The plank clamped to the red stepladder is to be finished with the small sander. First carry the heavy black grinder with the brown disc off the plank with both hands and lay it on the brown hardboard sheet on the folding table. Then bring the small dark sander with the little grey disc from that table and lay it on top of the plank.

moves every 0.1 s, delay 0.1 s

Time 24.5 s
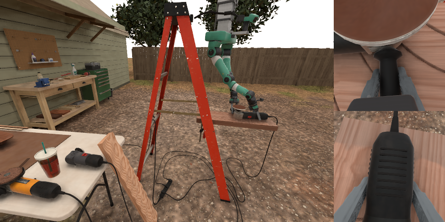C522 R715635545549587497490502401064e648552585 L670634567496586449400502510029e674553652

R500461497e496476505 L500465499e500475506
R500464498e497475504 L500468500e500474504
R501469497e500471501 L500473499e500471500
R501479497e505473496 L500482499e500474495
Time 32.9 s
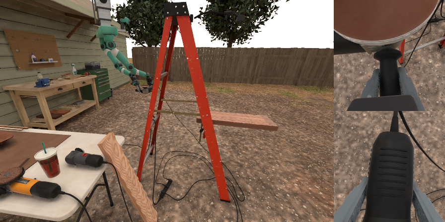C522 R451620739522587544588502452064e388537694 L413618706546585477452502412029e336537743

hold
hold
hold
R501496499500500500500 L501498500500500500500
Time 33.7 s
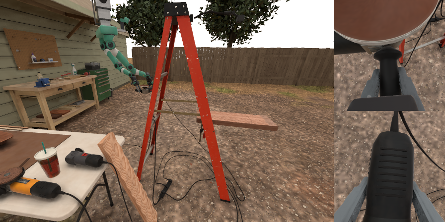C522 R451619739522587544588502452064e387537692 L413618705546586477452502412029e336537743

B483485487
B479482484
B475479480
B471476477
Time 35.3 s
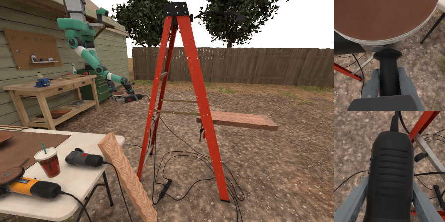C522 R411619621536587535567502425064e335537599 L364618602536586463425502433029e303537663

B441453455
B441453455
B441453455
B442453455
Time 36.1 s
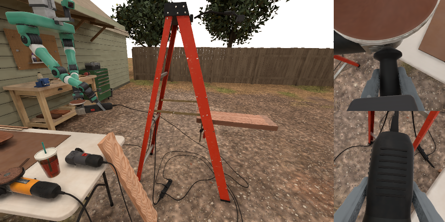C522 R353619543543587524545503411064e275537541 L303618538525586455411502455029e261537612

B450459462
B453462464
B457464466
B460467469
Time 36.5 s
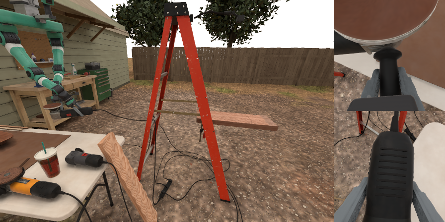C522 R322619515546587519534503406064e244537522 L271618515520586452406502466029e238537594

L502498499 B463469471
B466472474
B470475477
B474478480
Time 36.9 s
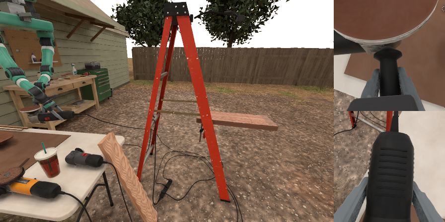C522 R297619496547587515526503403064e220537510 L246618500515586451403502474029e220537582

B478481482
B482485485
B486489489
B491492493
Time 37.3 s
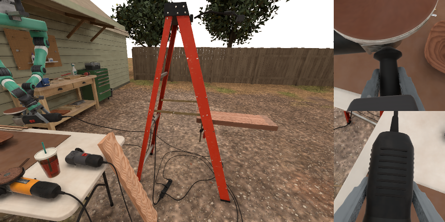C522 R280619485548587513521503402064e204537503 L230618492513586450402502479029e208537575

B495495497
hold
hold
hold
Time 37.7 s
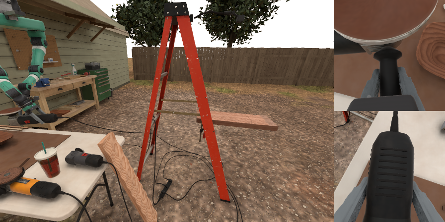C522 R276619482548587512520503402064e200537501 L226618490512586450402502480029e205537574

hold
hold
R500496498500500500500 L501498499500500500500
hold
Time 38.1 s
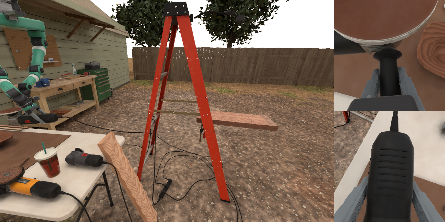C522 R276619483548587512520503402064e200537501 L226618490512586450402502480029e205537574

R500496498
hold
L501498498
hold
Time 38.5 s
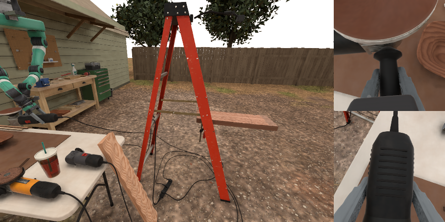C522 R276619483548587513520504402064e200537501 L226618491512586450402503480029e205537574

hold
hold
hold
hold
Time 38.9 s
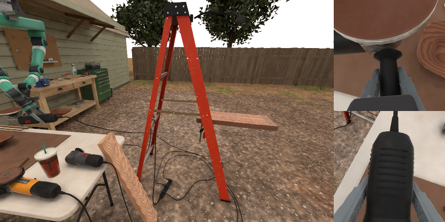C522 R276619483548587513520504402064e200537501 L226618491512586450402503480029e205537574

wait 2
R500498497 L501500498
R500503497e497509502 L501504498e500507502
R500509497e497516502 L501511498e500514502
R500517497e497524502 L501518498e500523502
R500524497e499527501 L501526498e501525500
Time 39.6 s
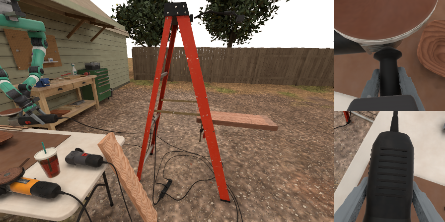C522 R276621483548587513520504402064e200538501 L226620491512586450402503480029e205539574

R500531497e503526499 L501532498e502524496
R501530497e502526499 L501532498e502525496
R501528497e501528500 L502530498e501526498
R501526497e499530501 L502527498e501528500
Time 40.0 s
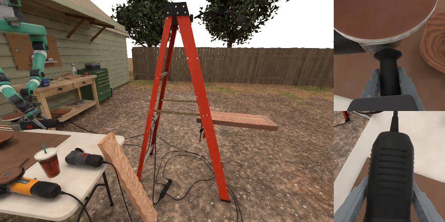C522 R276631483549586513520504402064e201546501 L226630491512586450402503480029e205546573

R501526497e499530501 L501527498e501529500
R500527497e499530501 L501528498e501529500
R501527497e499530501 L501528498e501529500
R501527497e499531502 L501528498e501529500
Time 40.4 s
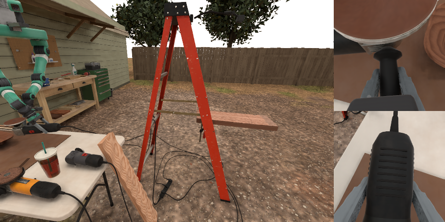C522 R276640483549586513520504402064e201555501 L226640491513586450402503481029e205555573

R501526498e498531502 L501527498e501530501
R501526497e498532502 L502526498e501530502
R501526497e498532502 L501527498e501531502
R501527497e498532502 L501528498e501531501
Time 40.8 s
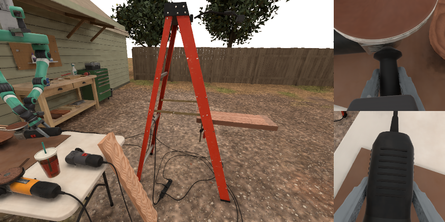C522 R276650483549586513520504402064e201564501 L226649491512586450402503481029e205564573

R501527497e498532502 L501528498e501531501
R500527498e498532503 L501527498e500531502
R500523498e495534504 L501524498e500533505
R501517498e494532505 L501518498e499531507
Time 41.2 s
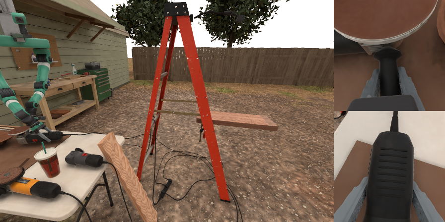C522 R276659483549586513520504402064e201573501 L226658491513586450402503481029e205574573

R501510498e498521503 Le500521504
Re499511502
R501500499
L501502500
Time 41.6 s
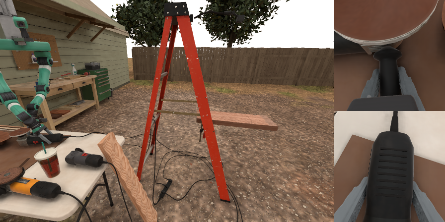C522 R276662482547587511519502402064e200581502 L226661490511585449402502480029e205581574

hold
hold
hold
R501503500502500499516 L501503499501500499531
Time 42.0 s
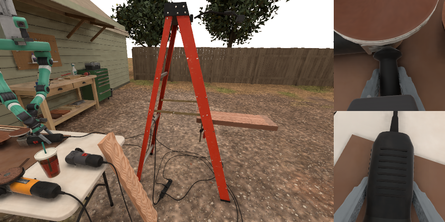C522 R276662482548587511519502402064e199581502 L226661490511585449402502481029e205581574

hold
hold
hold
L500501501500500500500
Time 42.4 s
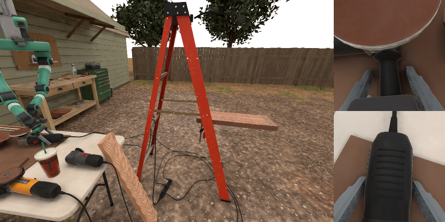C522 R277663482548587511519502402080e200581502 L226662490512585450402502481060e205581573

hold
hold
hold
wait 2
R500497500e500498500 L500497500e500498501
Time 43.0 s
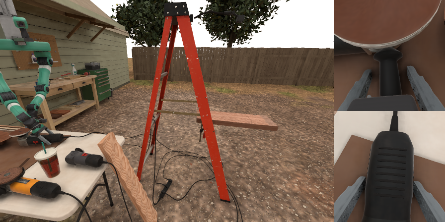C522 R276663482548587512519503402080e200580501 L226662490512585449402502481060e205581573

R500491500e500492500 L500491500e500493501
R500483500e500485500 L500483500e500485501
R500476500e499479501 L500476500e499478501
R500469500e497477502 L500469500e499476503
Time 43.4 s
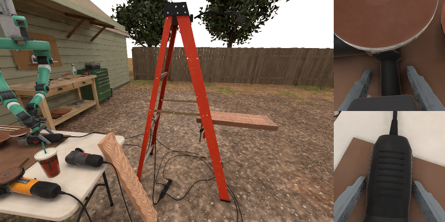C522 R276660482548587512519503402080e200579501 L226659490512585449402502481060e205579574

R500466500e496476503 L500466500e499475504
R500467500e497474502 L500467500e499474503
R500469500e499473501 L500469500e499473502
R500472500e500471500 L500472500e500472500
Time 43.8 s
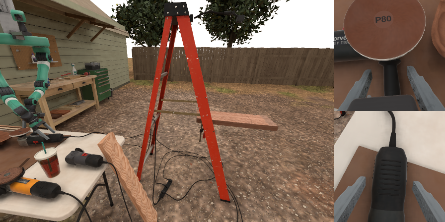C522 R276650482548587512519503402080e199571502 L226649490512585450402502481060e205572575

R500472500e500471500 L500472500e500471500
R500472500e500471500 L500472501e500471500
R500471500e500471500 L500471500e500471500
R500472500e500471500 L500472500e500471500
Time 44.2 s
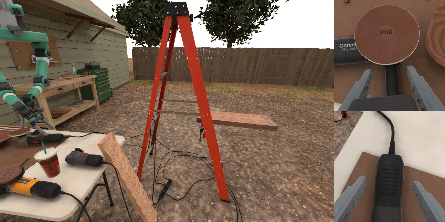C522 R276641482548587512519503402080e199562502 L226640490512585449402502481060e205563575

R500472500e500471500 L500472500e500471499
R500472500e500471500 L500472500e500471500
R500471500e500471500 L500471500e500471500
R500471500e500471500 L500471500e500471500
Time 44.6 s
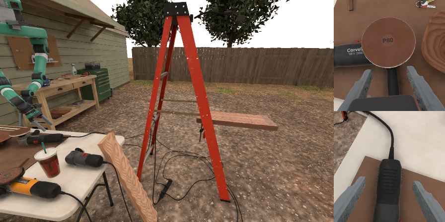C522 R276631482548587512519503402080e199551502 L226630490512585449402502481060e205551575

R500472500e501471500 L500472500e500471499
R500475500e503469499 L500475500e501469497
R500481500e504471498 L500481500e501471495
Re504480498 Le501480496
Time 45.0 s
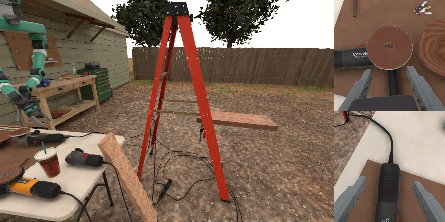C522 R276623482548587512519503402080e199544502 L226622490512585449402502481060e205545575

hold
hold
hold
hold
R500499500 L500499500 B501501499
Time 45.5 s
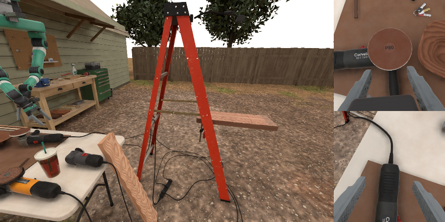C522 R276622482548587512519503402080e200539501 L226621490512585449402502481060e205540574

B503502494
B505503488
B508505480
B511507473
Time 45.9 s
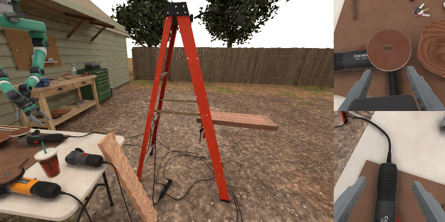C522 R276621480549587511517503401080e200539501 L226620489511585449401502483060e206540574

B515509466
B517511459
B520512453
B522513447
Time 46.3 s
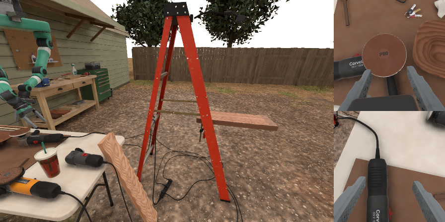C522 R272621470550587505504503400080e199539500 L224620485504585448400502496060e215540571

B525515442
B527516437
B529517432
B531518428
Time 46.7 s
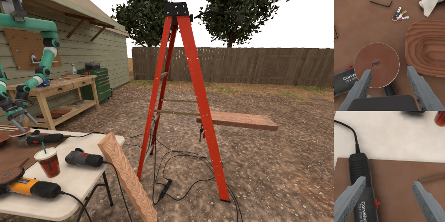C522 R266621458550587497489503401080e199539500 L221620481496586448401503511060e224540568

B533519424
B534519421
B535519418
B536520416
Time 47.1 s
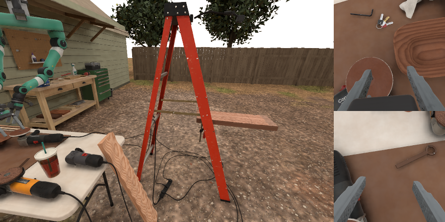C522 R254621442548587486466503406080e198539498 L215620475485586450406503534060e238540559

B537521415
B537521415
B537520415
B537520415
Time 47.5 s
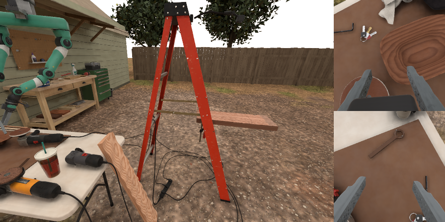C522 R236621429543587474444503417080e196539497 L207620470473586456417503556060e250540546

B536520416
B535520417
B534519420
B533519423
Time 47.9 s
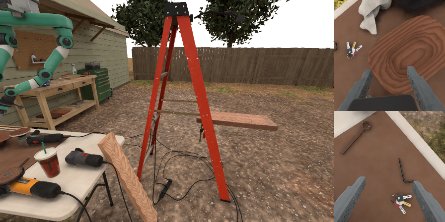C522 R216621421535587464425503434080e195539496 L198620468463586464434503575060e259540530

B532518426
B530517430
B528516435
B525515440
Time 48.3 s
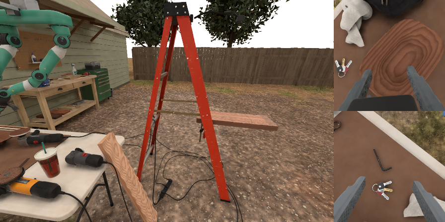C522 R198621417527587458413503452080e193539496 L190620467456585473452503587060e263540515

B523514445
B521513451
B518511458
B515509464
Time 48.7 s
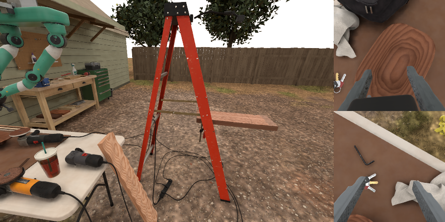C522 R184621418520587454406503466080e192539496 L184620468452585480466503594060e264540503

B512508470
B509506477
B506504485
B504502492
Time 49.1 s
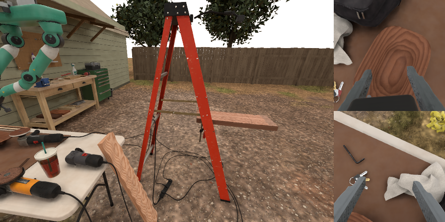C522 R177621419516587453404503474080e191539496 L182620469451585484474502597060e264540496

hold
hold
hold
R500499498 L513505493500496501520
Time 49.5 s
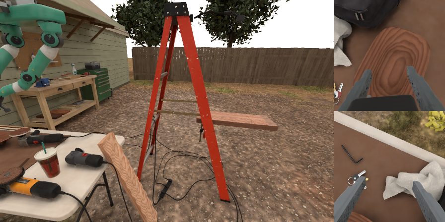C522 R176621419515587453403503475080e191539496 L181620469450585485475502597060e263540495

R501497496499499501500 L528510484500492502500
R502495494 L547515477500488503500
R503494493499498502500 L560515472499485505500
R503493492499498502500 L569512472499482505500
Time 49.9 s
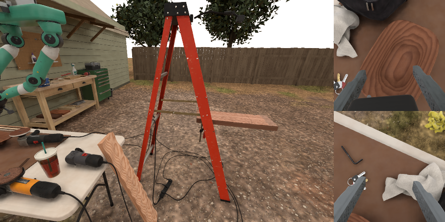C522 R177620418515586452403502474080e191539496 L190623465450584481467502594080e270544496

R503493491498497502500 L575507474499481505500
R503492490498497502500 L579502477499480505500
R503492490498498502500 L581496480499479505500
R503492490498498502500 L582491484499478505500
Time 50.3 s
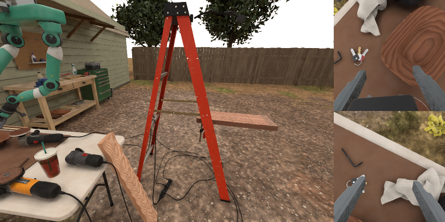C522 R178618415515586451404500471080e192539495 L213625457450582470449500586080e291554501

R503492490498498502500 L582486487499477505500
R503491489498497503500 L581482490499476505500
R504490489498497503500 L581478492499475505500
R505490488498497503500 L580474495499474504500
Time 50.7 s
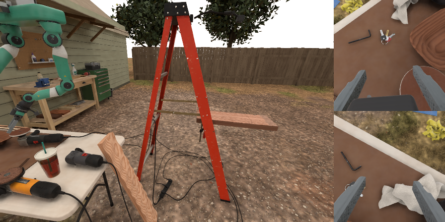C522 R179616412514585449405497469080e192538494 L239621453455579458430497571080e311556512

R505490488498497503500 L580472497499473504500
R505489487497497503500 L580470499499471504500
R505488486497497503500 L580469499499469504500
R507486485497496503500 L582470500499466504500
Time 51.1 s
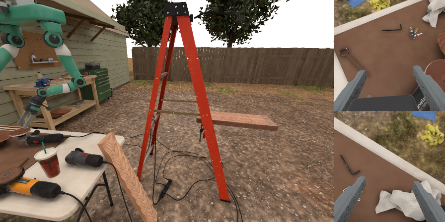C522 R180612407512584448406492465080e193537492 L267611452467577445411493544080e327551531

R508485484497496503500 L583473501500463504500
R509483483496496504500 L583481501501459504500
R509482482496496504500 L582490500501456504500
R510481481496495504500 L579502498502455503500
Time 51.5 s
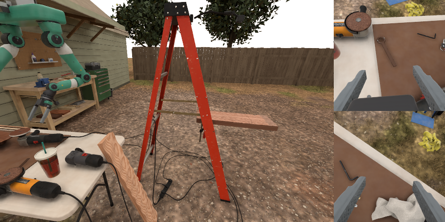C522 R183607402512583445408487462080e195536490 L292604453488576436401488504080e326545546

R511481481496495504500 L575514496502455503500
R511481481496495504500 L571528493504455502500
R511481482496496504500 L569539489504456502500
R511482483496496504500 L567548485505458501500
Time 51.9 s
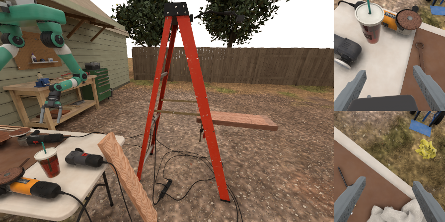C522 R186602397511581442411482458080e196535489 L312609452512578439408485464080e317545548

R511483484496496504500 L565552481506460501500
R511484485496496503500 L564553478507462500500
R511484486496496503500 L564551475507464500500
R510484487496497503500 L565546473508465501500
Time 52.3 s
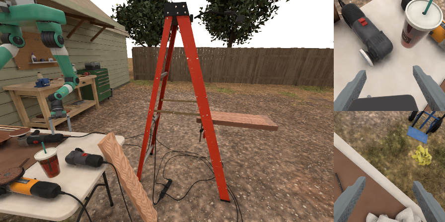C522 R190596392510579439414477455080e198534487 L332625446534582453432487428080e307552534

R511485488497497503500 L567541472508467501500
R510485488497497503500 L569532472509469501500
R510486488497497502500 L569523473509471501500
R509488490497497502500 L565511478508474501500
